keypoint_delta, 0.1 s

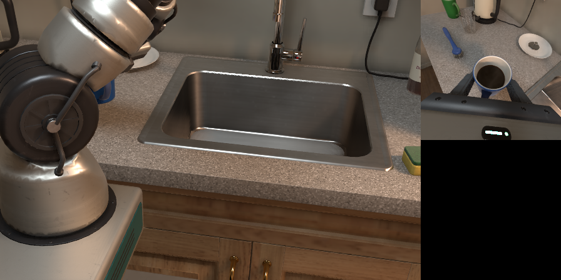R -237 487 1080, -46 70 54, 77 0 64, 78. Camera 766, 2 50 86, 100 -3 0

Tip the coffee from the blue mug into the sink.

R533476518514498526510498499
